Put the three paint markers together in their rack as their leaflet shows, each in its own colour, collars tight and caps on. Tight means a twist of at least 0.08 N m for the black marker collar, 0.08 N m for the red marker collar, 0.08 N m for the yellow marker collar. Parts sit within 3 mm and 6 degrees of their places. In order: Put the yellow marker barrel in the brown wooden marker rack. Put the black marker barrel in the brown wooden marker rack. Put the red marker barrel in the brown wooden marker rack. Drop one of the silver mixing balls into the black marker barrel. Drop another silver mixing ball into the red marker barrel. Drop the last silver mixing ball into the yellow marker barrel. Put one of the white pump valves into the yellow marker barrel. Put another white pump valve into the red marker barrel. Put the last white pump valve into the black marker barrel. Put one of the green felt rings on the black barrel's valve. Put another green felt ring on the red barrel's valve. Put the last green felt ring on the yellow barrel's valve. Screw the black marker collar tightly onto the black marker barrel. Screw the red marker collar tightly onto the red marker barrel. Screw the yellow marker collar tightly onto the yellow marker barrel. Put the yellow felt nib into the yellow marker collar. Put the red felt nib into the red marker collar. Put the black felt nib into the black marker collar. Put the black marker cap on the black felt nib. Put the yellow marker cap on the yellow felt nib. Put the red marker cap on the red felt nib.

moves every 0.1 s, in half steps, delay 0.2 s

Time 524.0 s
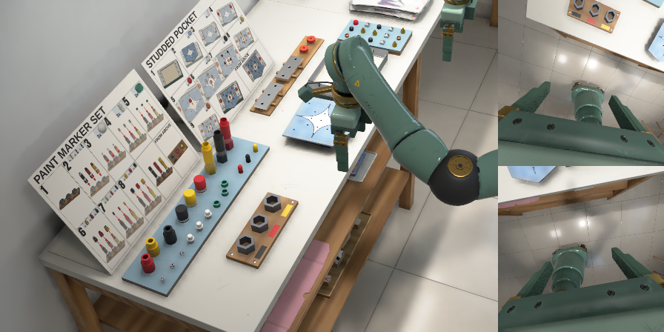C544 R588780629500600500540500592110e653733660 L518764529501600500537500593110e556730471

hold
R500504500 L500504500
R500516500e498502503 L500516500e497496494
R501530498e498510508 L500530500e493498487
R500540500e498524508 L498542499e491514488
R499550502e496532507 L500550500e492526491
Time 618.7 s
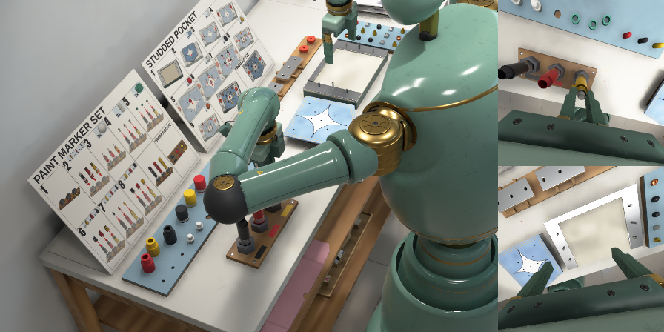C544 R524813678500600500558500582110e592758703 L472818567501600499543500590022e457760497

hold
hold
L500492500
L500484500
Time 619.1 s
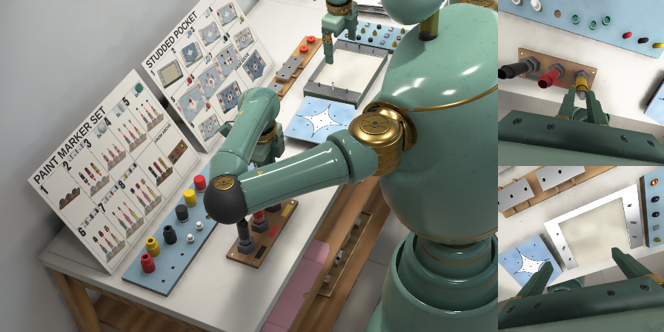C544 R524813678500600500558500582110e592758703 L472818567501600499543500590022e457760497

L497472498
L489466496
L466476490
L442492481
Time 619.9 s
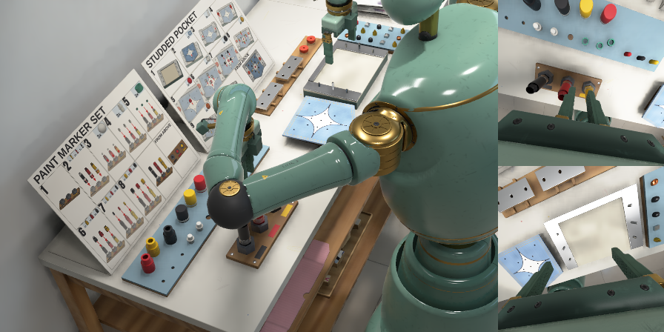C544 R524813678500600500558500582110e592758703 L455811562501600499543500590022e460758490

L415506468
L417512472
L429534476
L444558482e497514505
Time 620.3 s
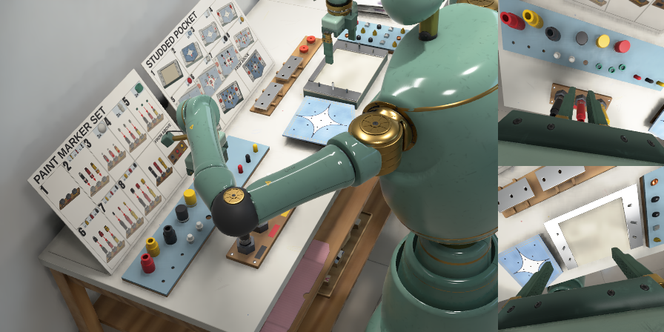C544 R524813678500600500558500582110e592758703 L436813556502600499543500590022e461759488

L465570489
L486568497
L498558499
L502546501
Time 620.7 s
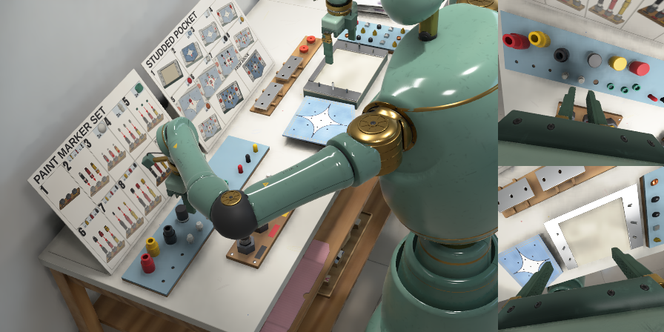C544 R524813678500600500558500582110e592758703 L427827553501600499543500590022e461763489

L502532501
L502520501
hold
hold
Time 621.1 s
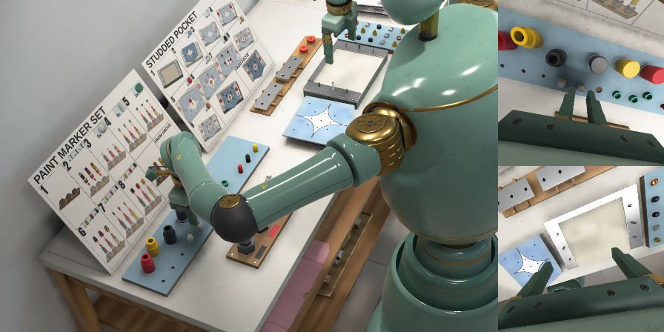C544 R524813678500600500558500582110e592758703 L428835553501600499543500590022e460766490

hold
L500500500
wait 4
L501502498
L501508498
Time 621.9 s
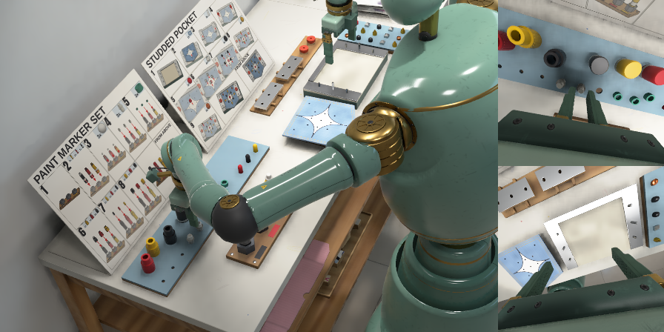C544 R524813678500600500558500582110e592758703 L427835553501600499543500590022e460766490

L501516498
L503522499
L503520499
L500512500
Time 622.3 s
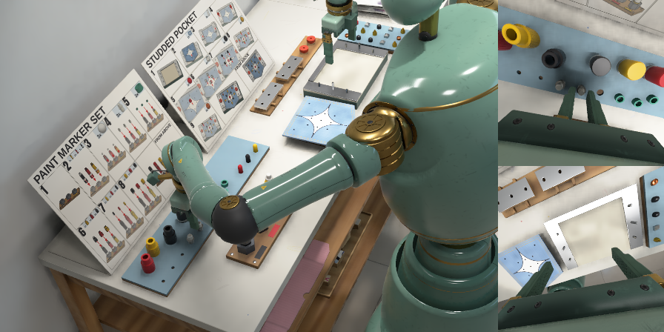C544 R524813678500600500558500582110e592758703 L428838553501600499543500590022e460767490

hold
hold
hold
L501498498500500500478
hold
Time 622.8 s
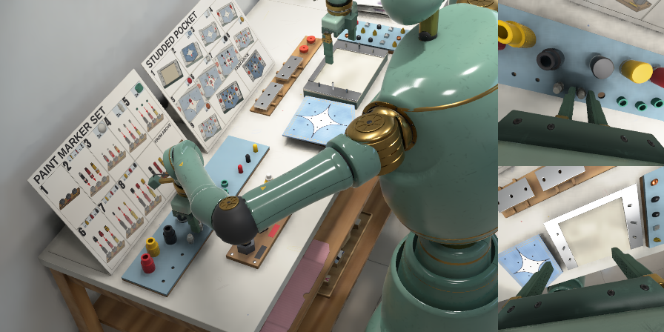C544 R524813678500600500558500582110e592758703 L428840553501600499543500590022e460768491

L502500501
hold
hold
hold
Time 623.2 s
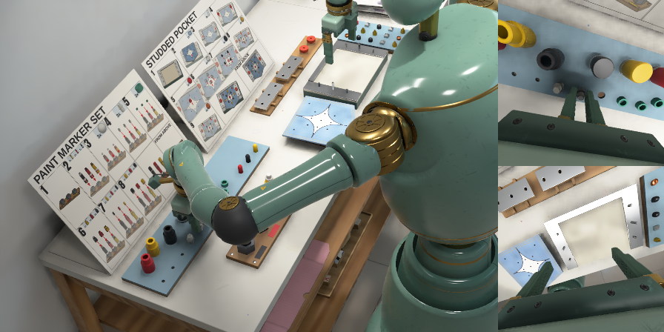C544 R524813678500600500558500582110e592758703 L428840553501600499543500590017e460768491

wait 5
L500500500500500500515
L500500500500500500504
hold
L501498498
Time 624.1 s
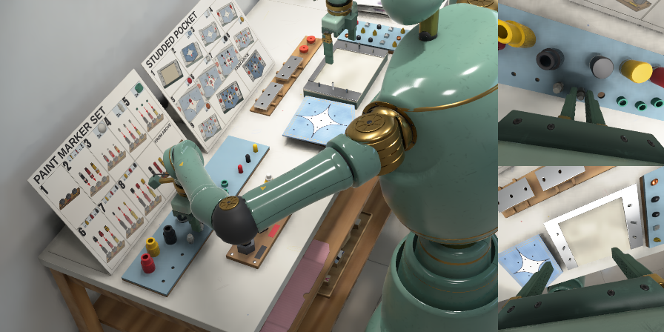C544 R524813678500600500558500582110e592758703 L428840553501600499543500590032e460768491

hold
hold
L500496500
hold
hold
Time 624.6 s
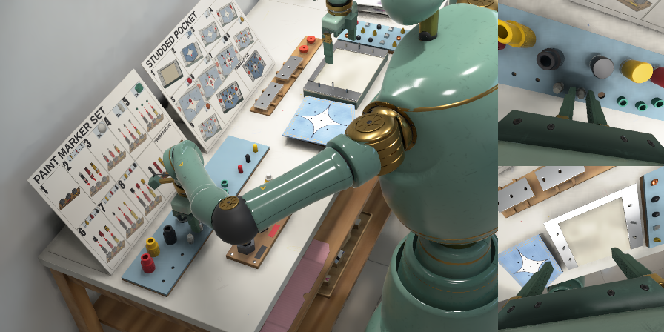C544 R524813678500600500558500582110e592758703 L428840553501600499543500590021e460768491

hold
L500498500500500500479
hold
hold
hold
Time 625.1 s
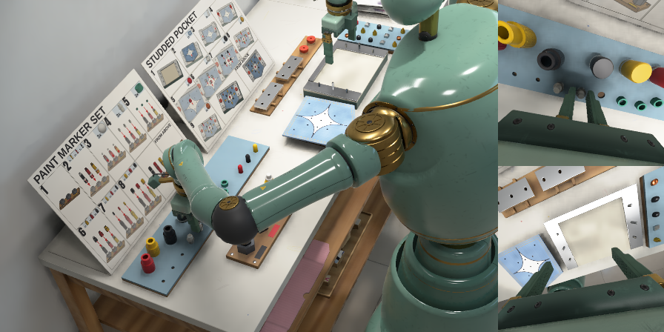C544 R524813678500600500558500582110e592758703 L427840553501600499543500590011e460768491

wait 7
L501492498
L501484498
L500472500
L500460500
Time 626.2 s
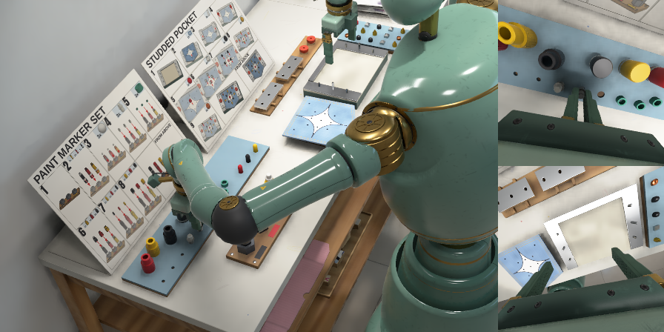C544 R524813678500600500558500582110e592758703 L428838553501600499543500590010e460767490

L502448501
L502438501
L503426499
L504420498
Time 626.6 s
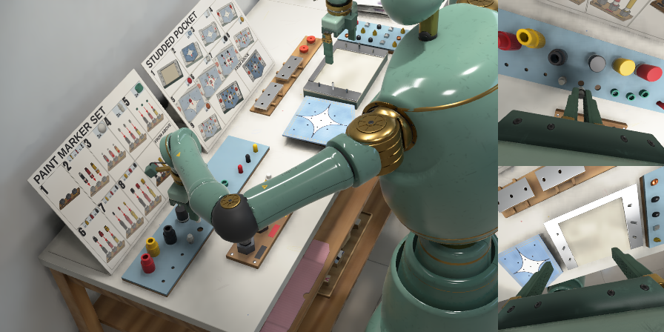C544 R524813678500600500558500582110e592758703 L428827553500600499543500590010e461764489

L518420496
L533428498
L554446498
L571466496
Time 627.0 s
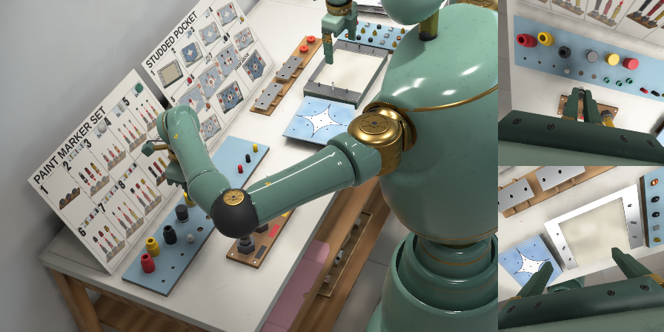C544 R524813678500600500558500582110e592758703 L431810553500600500543500590010e462758487

L580482497
L583494499
L583500499
L580502497
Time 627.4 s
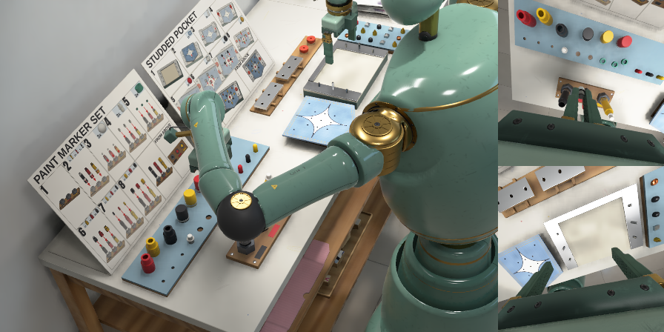C544 R524813678500600500558500582110e592758703 L448805552500600499543501590010e465757482

L566510496
L552520497
L531526499
L512526500
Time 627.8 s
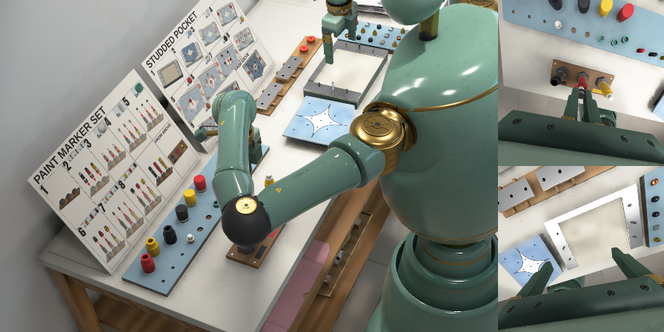C544 R524813678500600500558500582110e592758703 L462807552500600499543501590010e467757480

L503522499
L502514501
L502506501
hold
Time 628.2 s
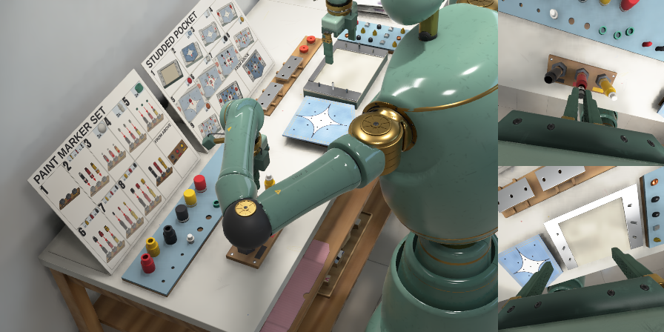C544 R524813678500600500558500582110e592758703 L464812552501600499543500590010e467759479

hold
hold
L500500500
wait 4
L502502501
L502504501
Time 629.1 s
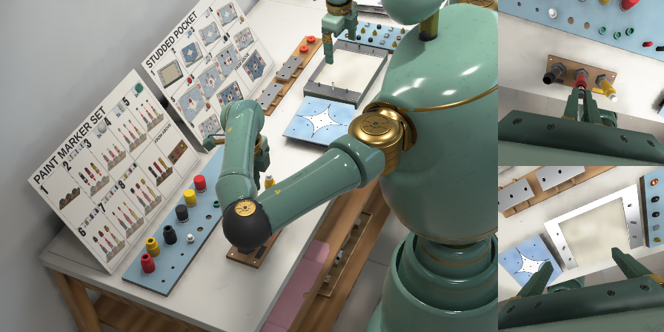C544 R524813678500600500558500582110e592758703 L464813552501600499543500590010e467759480

L500504500
L501504498
L501506498
L502508501
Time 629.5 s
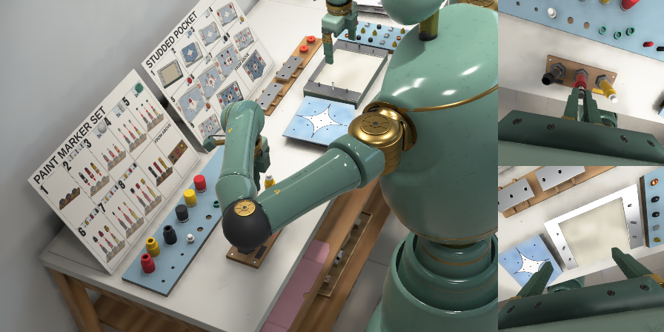C544 R524813678500600500558500582110e592758703 L464814552501600499543500590010e467759480

L502508501
L500506500
L501506498
L501508498
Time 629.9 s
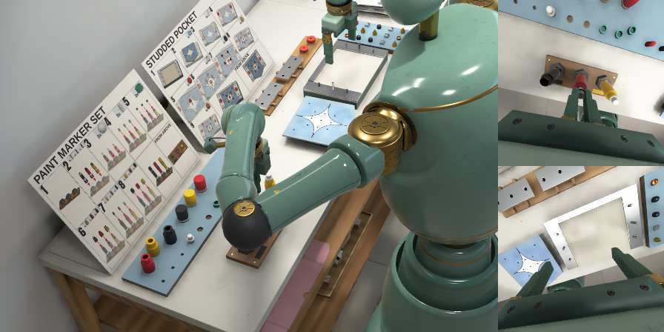C544 R524813678500600500558500582110e592758703 L464816552501600499543500590010e466760480

L500506500
L500504500
L502504501
hold
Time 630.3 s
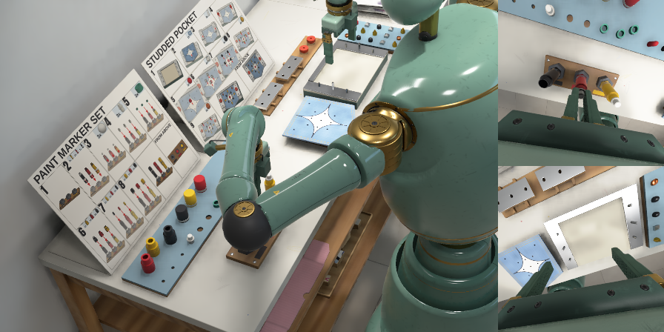C544 R524813678500600500558500582110e592758703 L464817552501600499543500590010e466760480

L501502498
Le501492498
hold
hold
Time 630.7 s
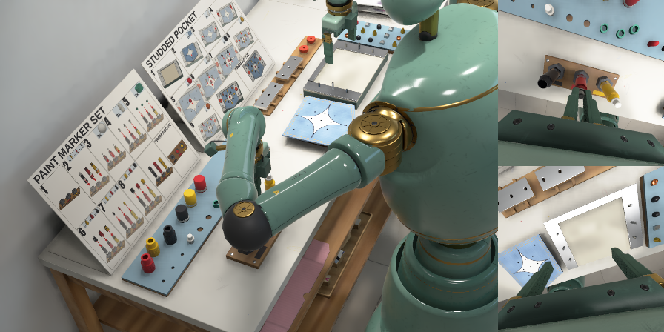C544 R524813678500600500558500582110e592758703 L464817552501600499543500590010e467759480

hold
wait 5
L500500500500500500514
L500500500500500500511
hold
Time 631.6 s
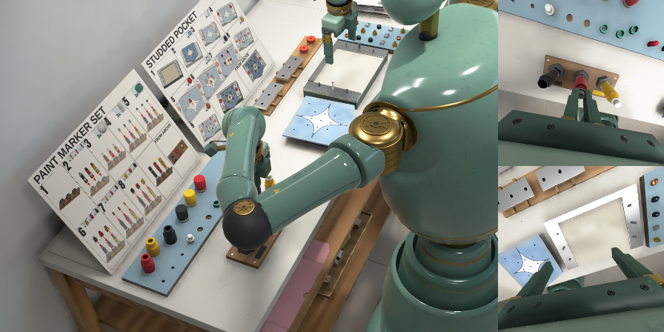C544 R524813678500600500558500582110e592758703 L464817552501600499543500590012e467759480

hold
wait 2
L501490498
L500482500
L494472499
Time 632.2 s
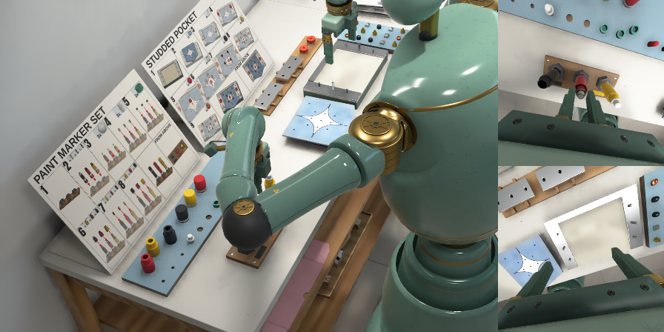C544 R524813678500600500558500582110e592758703 L464817552501600499543500590021e467759480

L481466496
L458476490
L431492484
L414500481
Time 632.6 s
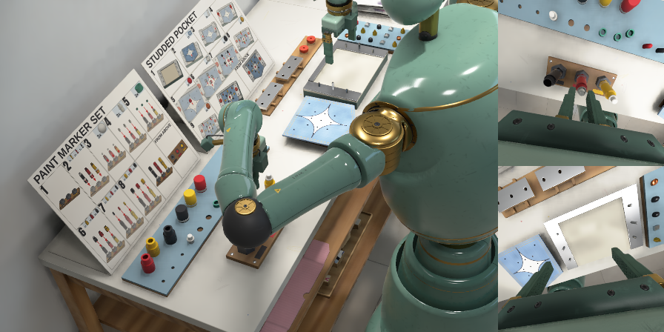C544 R524813678500600500558500582110e592758703 L460811552501600500543500590021e467757479

L406500479
L403502480
L406508479
L417530481
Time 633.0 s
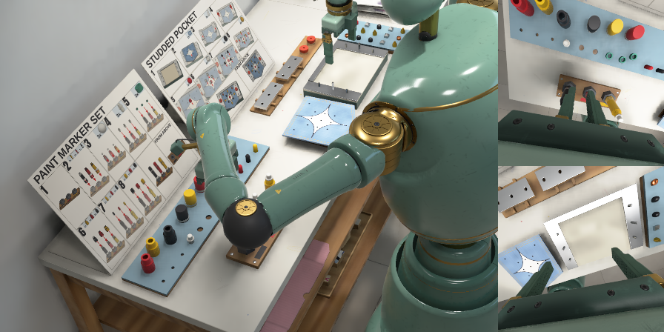C544 R524813678500600500558500582110e592758703 L441811547501600499543500590021e466758480

L431552484
L455568491
L480574495
L494566499
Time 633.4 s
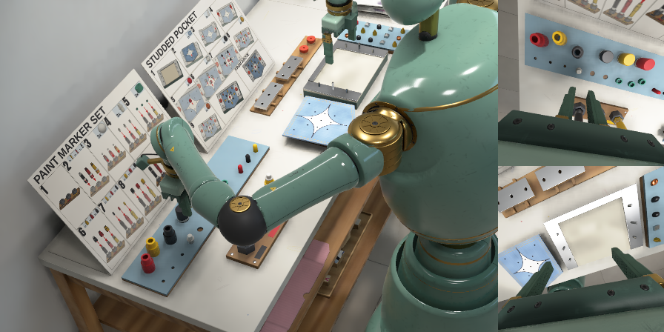C544 R524813678500600500558500582110e592758703 L424819544502600499543500590021e464761484

L498552499
L500534500501500503500
L502520501
L503510499
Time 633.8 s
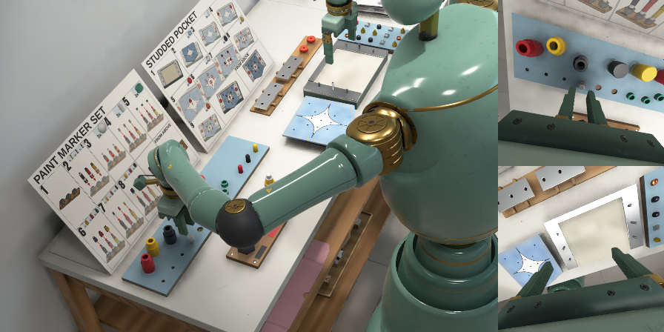C544 R524813678500600500558500582110e592758703 L422833543501600499543500590021e463765485

hold
hold
hold
hold
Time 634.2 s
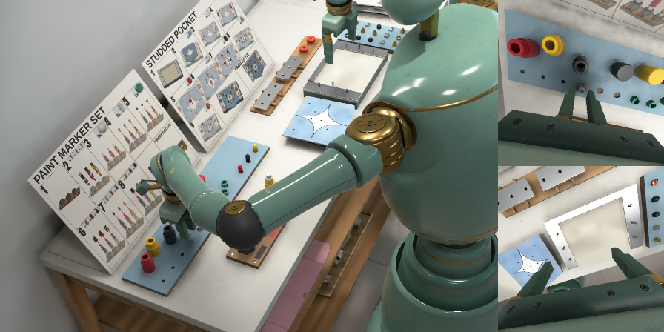C544 R524813678500600500558500582110e592758703 L422835543500600499543500590021e463765485

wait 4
L502504501
L501508503
L501514503
L502520501
L502518501
L502510501
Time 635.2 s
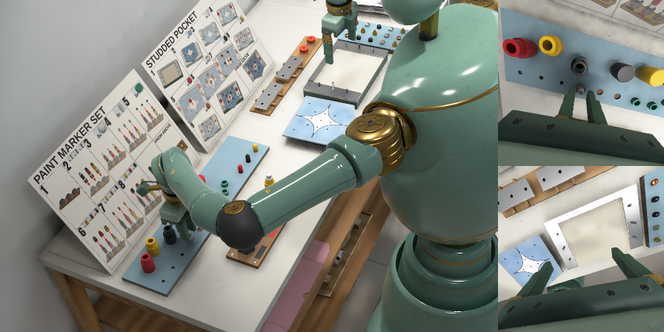C544 R524813678500600500558500582110e592758703 L423837544500600499543500590021e463766486

L500504500
hold
L501500498
hold
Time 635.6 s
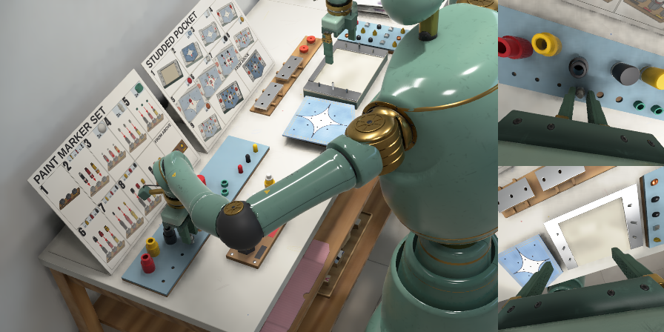C544 R524813678500600500558500582110e592758703 L423840544500600499544500590021e463767486

L501498498500500500478
hold
hold
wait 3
L502500501
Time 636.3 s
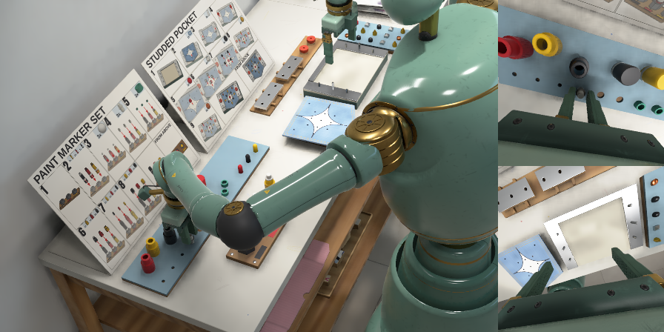C544 R524813678500600500558500582110e592758703 L423839544500600499544501590011e463767486

hold
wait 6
L502492501
L502482501
L502468501
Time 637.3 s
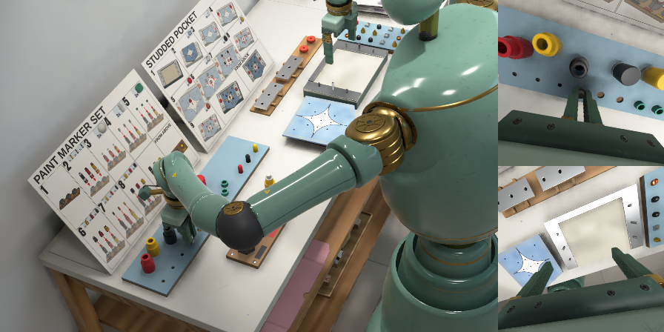C544 R524813678500600500558500582110e592758703 L423839544500600499544501590011e463766486

L502456501
L500440500
L500426500
L505418498
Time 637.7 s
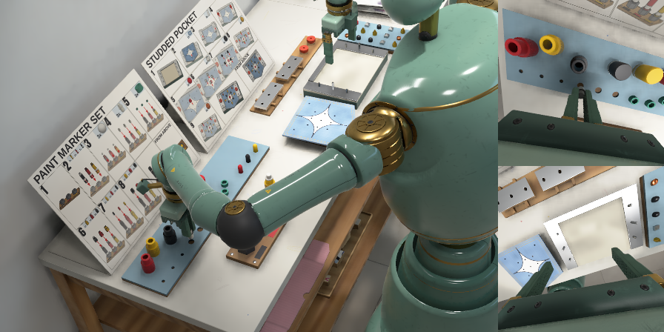C544 R524813678500600500558500582110e593758703 L423832544500600500544500590011e463764485

L513416498e504470493
L529422493
L548434488
L567458483
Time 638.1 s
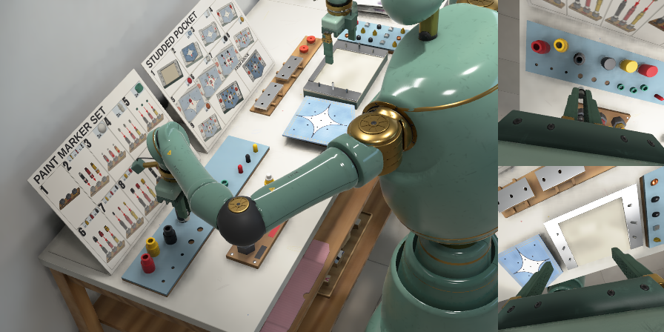C544 R524813678500600500558500582110e592758702 L425814544500600500544500590011e465758482

L580480481
L587492480
L585498479
L574506482
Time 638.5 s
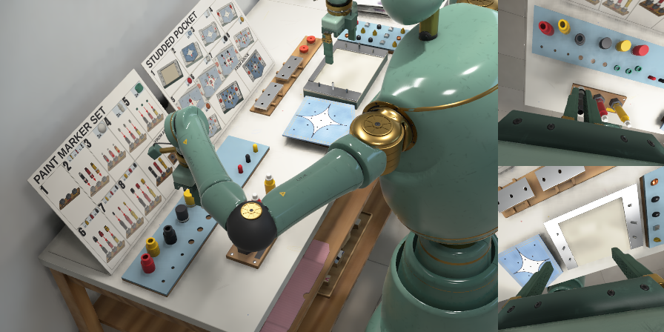C544 R524813678500600500558500582110e592758703 L440806540499600500544501590011e472757473

L561516486
L537526491
L516530495
L505524498
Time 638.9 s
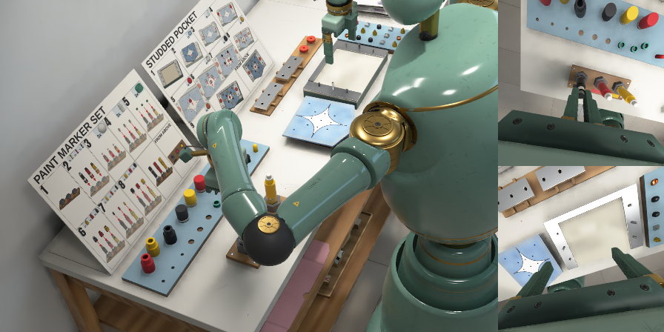C544 R524813678500600500558500582110e592758702 L454808537500600499544501590011e477758468

L503516499
hold
hold
hold
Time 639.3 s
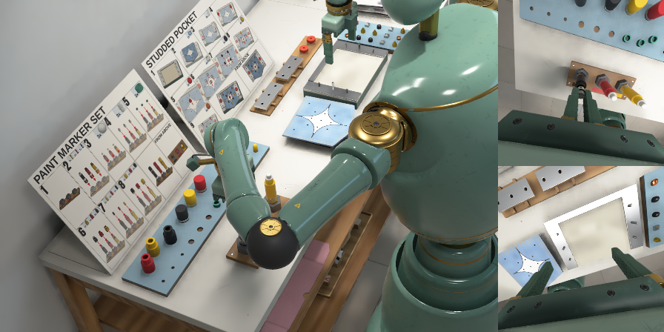C544 R524813678500600500558500582110e592758702 L456813536501600499543500590011e478759467

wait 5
L500500500
L500502500
L501504498
L501504498
L501504498
